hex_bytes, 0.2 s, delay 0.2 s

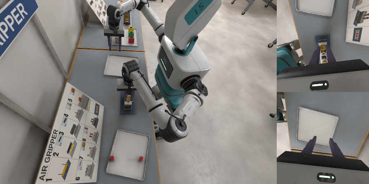R -104 646 805, 0 100 0, -100 0 -5, 58. L 12 678 405, 0 100 0, -99 0 -11, 24. Base. Camera 1676, 9 83 56, 99 -10 0

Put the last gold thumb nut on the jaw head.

8008008008008008008C6800800800800800800FFF800800800
